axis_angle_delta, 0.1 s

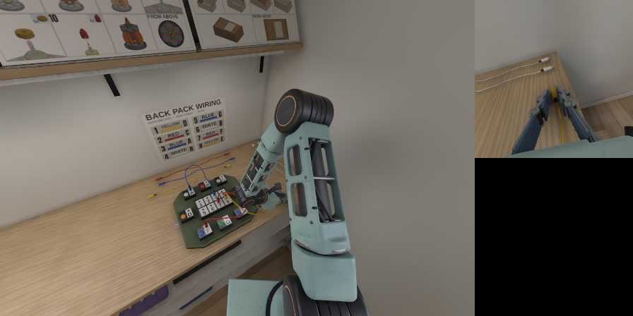R 457 -71 27, 41 -70 -59, -86 -50 0, 21. Head 2 42. Camera 4 138 684, 74 3 -67, 4 -100 0

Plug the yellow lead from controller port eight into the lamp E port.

position: 0.1 -0.1 -0.4; rotation: 0.07 -0.69 0.72 0.3
head: 0.0 -0.1
